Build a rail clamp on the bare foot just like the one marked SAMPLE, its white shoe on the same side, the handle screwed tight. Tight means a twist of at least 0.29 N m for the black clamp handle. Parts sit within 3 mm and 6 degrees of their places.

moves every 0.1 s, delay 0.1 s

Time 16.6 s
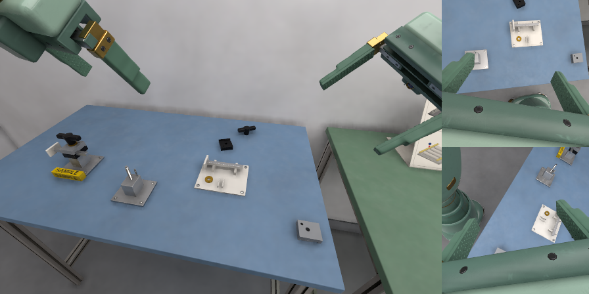C539 R544535312424565496462462584110e621544269 L462525323526581553588503453110e386518287

B525522542
B526523544
B526524546
B527524547
B527524547
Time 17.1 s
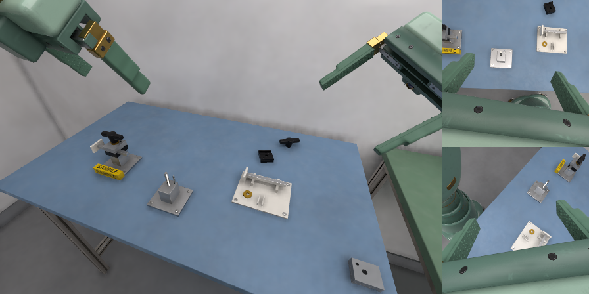C539 R544535312425565496462462584110e621544269 L462525323526581553588503453110e386518287

B527524546
B525523544
B524521541
B522519537
B519517533
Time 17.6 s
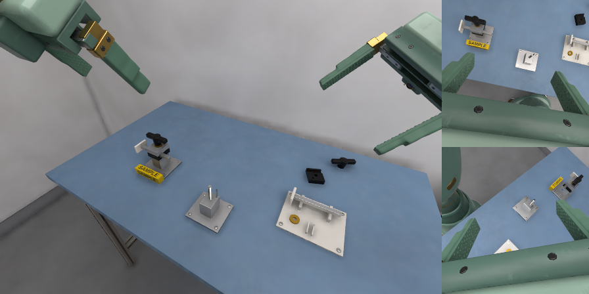C539 R544535312425566496462462584110e622544269 L462525323526581553588503453110e386518286

B516515529
B514512523
R500499498 B511509517
B507505511
B503502505
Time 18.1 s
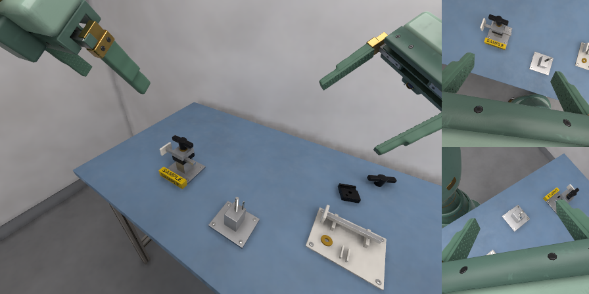C539 R544535312425566496462462584110e622544269 L462526323526581552588503453110e386518286

hold
hold
hold
hold
hold
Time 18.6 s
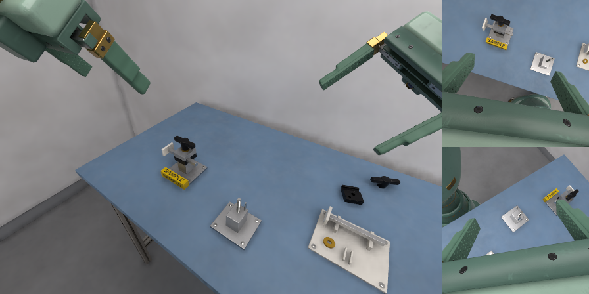C539 R544535312425566496462462584110e621544269 L462525323526581553588503453110e386518286

R500501501498502500500
R501504505495505499500
R502508509492509497500
R502512513489513496500
R503516517485517496500
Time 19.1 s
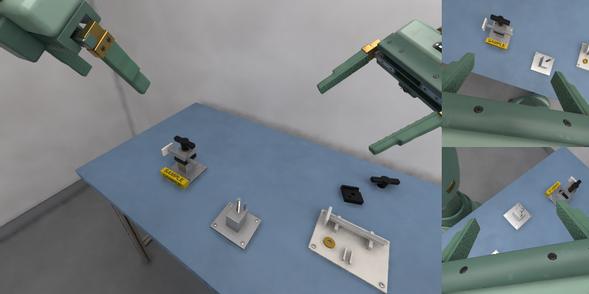C539 R545538316426568498472473592110e621544270 L462525323526581553588503453110e386518287

R505520520481520495500
R506525523479524493500
R508529525477528492500
R510533526475532491500
R512537526474536490500
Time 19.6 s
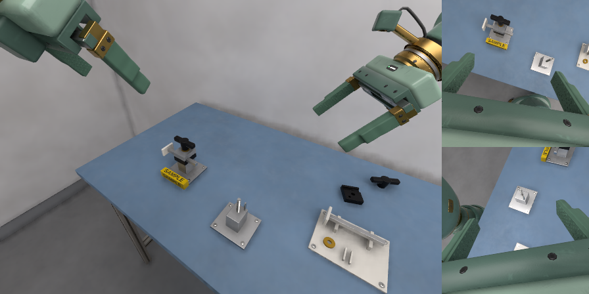C539 R549552328435576501516513598110e618545273 L462525323526581553588503453110e386518287

R515541527473539489500
R518544526473542488500
R521546524474544487500
R524547522475547485500
R527547519477549484500
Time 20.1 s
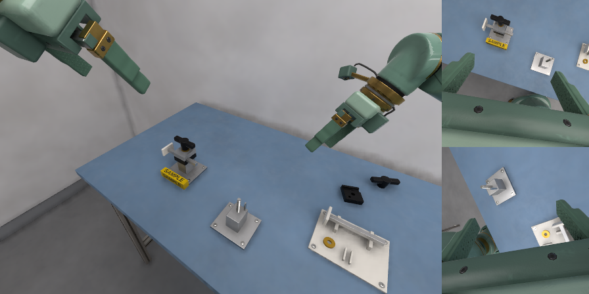C539 R558575342455589503581539543110e614547277 L462525323526581553588503453110e386518287

R530548517479551483500
R532546514482550482500
R535543511485550481500
R537539509489550480500
R538536506492549480500
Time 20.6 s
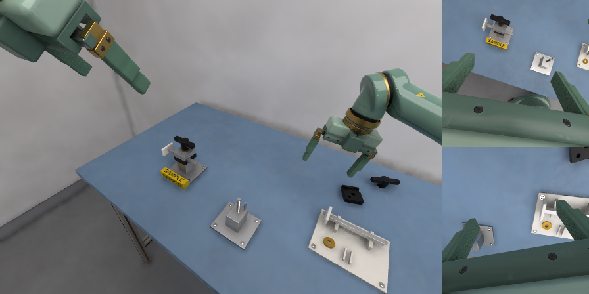C539 R576598349487599499586511450110e608551281 L462525323526581553588503453110e386518287

R538532504495547480500e491503506
R537527502498544479500e492501506
R536522501501540479500e492502505
R534518500503536481500e493504504
R531513500505532482500e493503505
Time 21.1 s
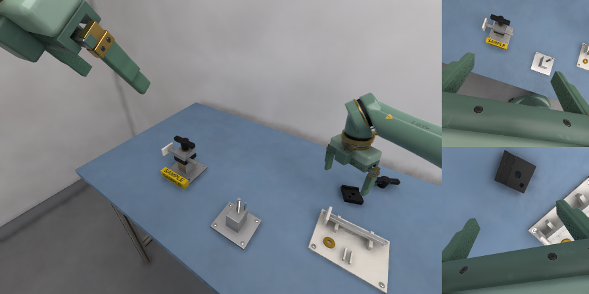C539 R595612351520598493525488404110e604553284 L462526323526581553588503453110e386518287

R528510499505528483500e494503504
R524507499506524485500e495502503
R520505499506520488500
R516503498505515490500
R511502498503510493500
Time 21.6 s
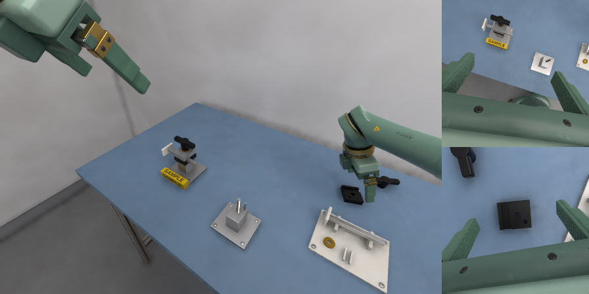C539 R606616350539591490482497402110e601554286 L462526323526581553588503453110e386518287

R507500500502506496500
R503500500501503498500
hold
hold
hold
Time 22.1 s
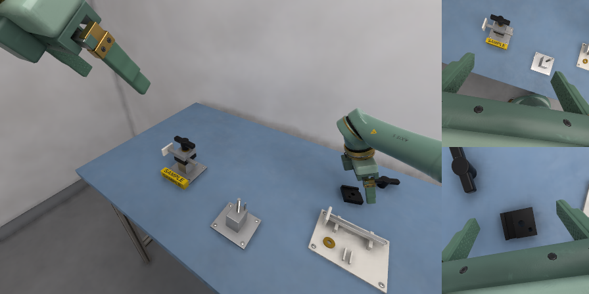C539 R608616350542590489476500403110e601554286 L462526323526581553588503453110e386518287

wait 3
R500498499
hold
R500499500
hold
R499500500500500500470
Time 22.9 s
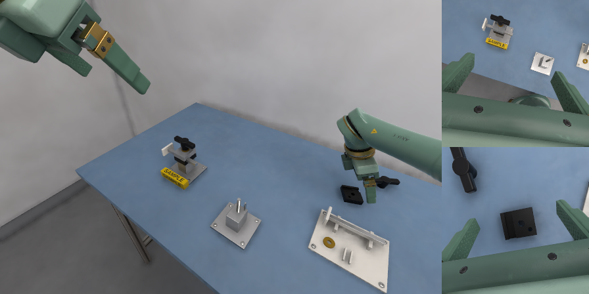C539 R608616350542590489476500403110e601554286 L462526323526581553588503453110e386518287

R497502500
R495505501
R494510502e493501504
R494514502e491501505
R495516502e491503505
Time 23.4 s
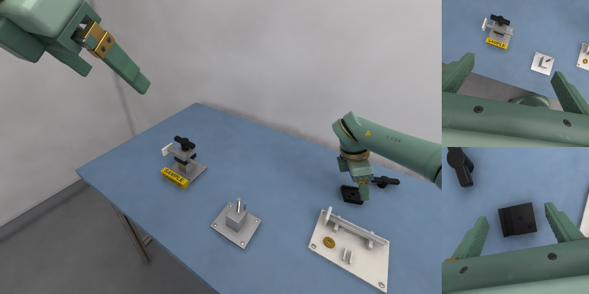C539 R606620351543590489476500403080e598555287 L462526323526581553588503453110e386518287

R497517501e491505504
R499516500e493505503
R499514500501501500500e495505502
R500510499
R500506499500500500500
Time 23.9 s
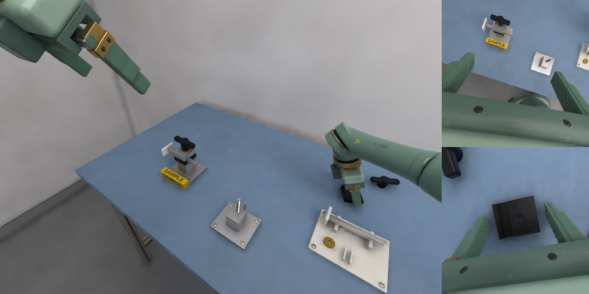C539 R605628351543590489475500403080e594557289 L462525323526581553588503453110e386518287

R500503499
hold
hold
R500499500500500500460
R500499500500500500460
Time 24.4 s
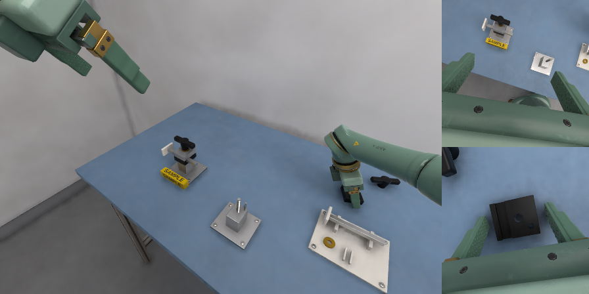C539 R605629351543590489475500403075e594558289 L462525323526581553588503453110e386518287

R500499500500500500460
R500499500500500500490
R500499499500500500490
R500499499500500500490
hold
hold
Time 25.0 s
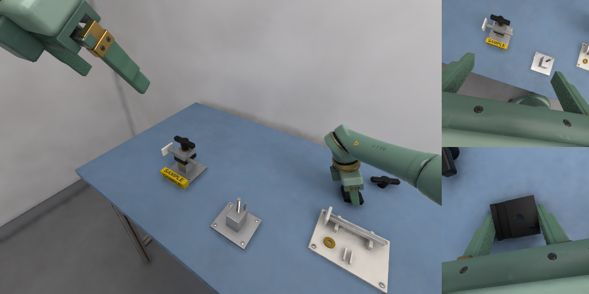C539 R605628351542590489475500403058e594558289 L462525323526581553588503453110e386518287

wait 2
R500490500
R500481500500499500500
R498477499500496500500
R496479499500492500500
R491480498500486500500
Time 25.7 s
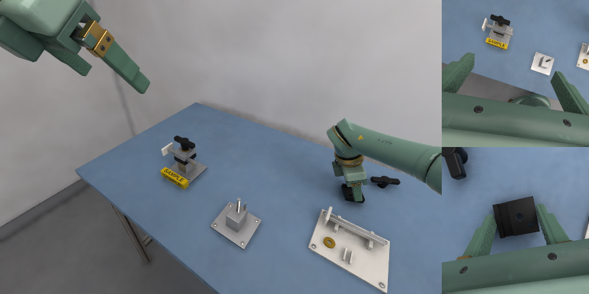C539 R605621351543590491479500402058e598552288 L462525323526581553588503453110e386518287

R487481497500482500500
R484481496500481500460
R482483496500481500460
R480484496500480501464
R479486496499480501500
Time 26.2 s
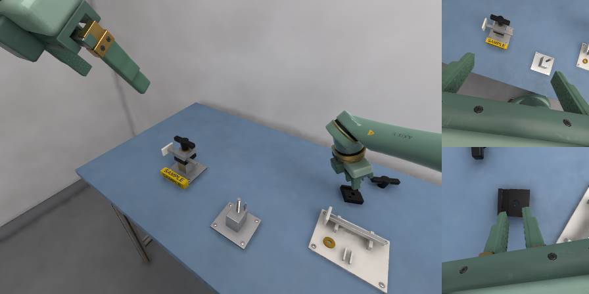C539 R597612350544589506512501401000e606545283 L462525323526581553588503453110e386518287

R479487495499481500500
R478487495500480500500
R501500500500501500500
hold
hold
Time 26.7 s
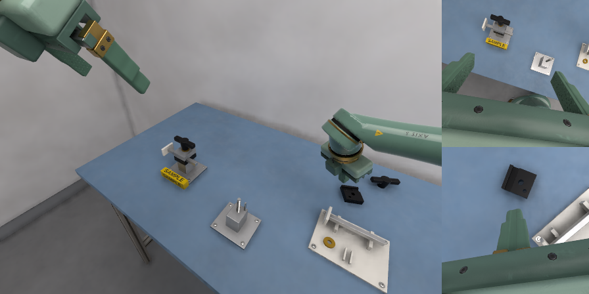C539 R591608349543589513530500405000e608543283 L462525323526581553588503453110e386518287

hold
hold
R506499500500505501540
R513500501500511502540
R520501501499516502540
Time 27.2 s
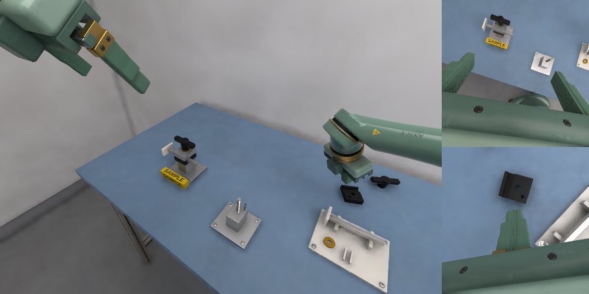C539 R593608349542590511525500403028e607543283 L462525323526581553588503453110e386518287

R523500501499519502540
R524500502500520503500
R523501503501519503500
R520504502501517502500
R514508501500514502500
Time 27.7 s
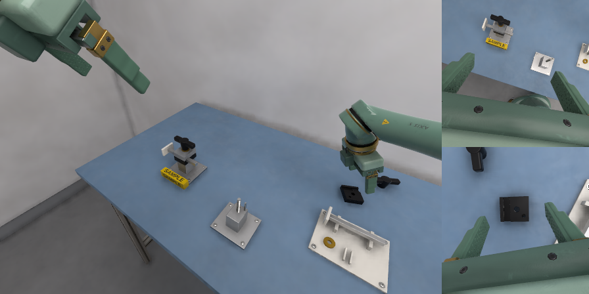C539 R605609350539592497491500400080e605545284 L462525323526581553588503453110e386518287

R507512500500508501500
R502514500
R500509499
R500504499
hold
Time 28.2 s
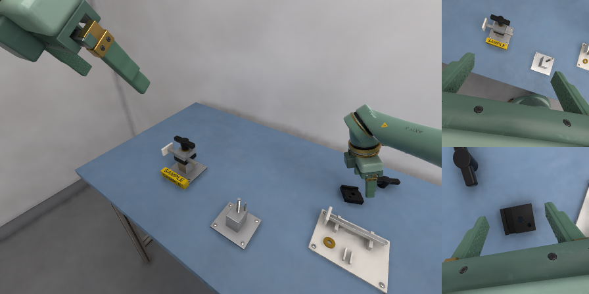C539 R607615351537593493481500402080e604549285 L462525323526581553588503453110e386518287

hold
R497507501500501500500
R494516502
R493522502500501500500
R495522502
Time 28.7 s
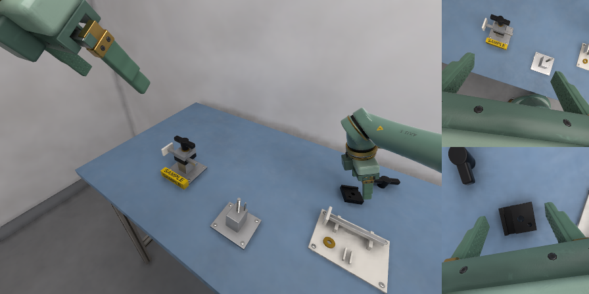C539 R606619351537593492480500402080e601552286 L462525323526581553588503453110e386518287

R497519501
R499515500
R500511499
R499507499
hold
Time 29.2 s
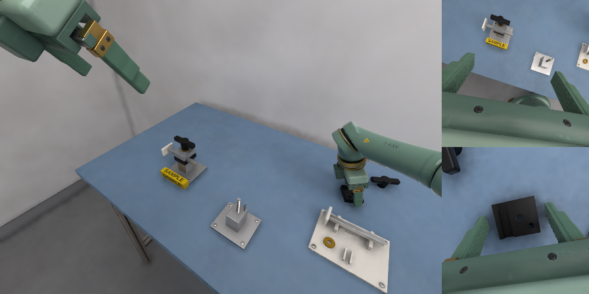C539 R605628352537593492480500402080e598557287 L462525323526581553588503453110e386518287

R500500500
hold
hold
R500500499500501500460
R500500499500501500460
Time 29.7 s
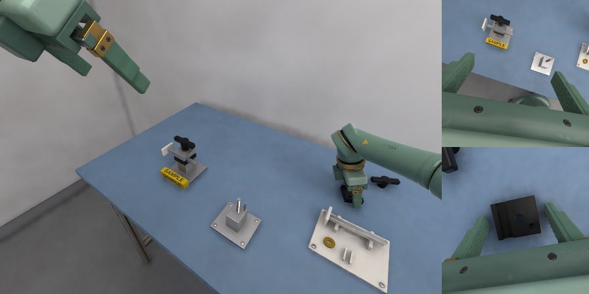C539 R605628352537593492479500402080e598557287 L462525323526581553588503453110e386518287

R500499500500500500460
R500499500
hold
hold
R500499499500500500460
R500499499500500500490
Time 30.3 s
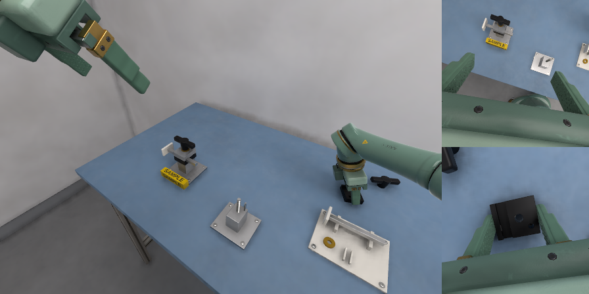C539 R605628352537593492479500402058e598557287 L462525323526581553588503453110e386518287

R500499500500500500490
R500500500500500500490
hold
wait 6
R501500499
hold
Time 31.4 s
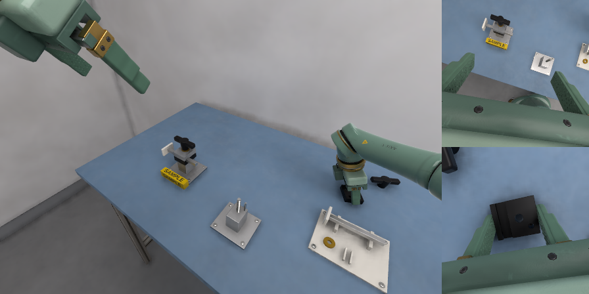C539 R605628352537593492480500402058e598557287 L462525323526581553588503453110e386518287

hold
hold
R500490500
R500481500
R498477499500496500500
R495479498500492500500
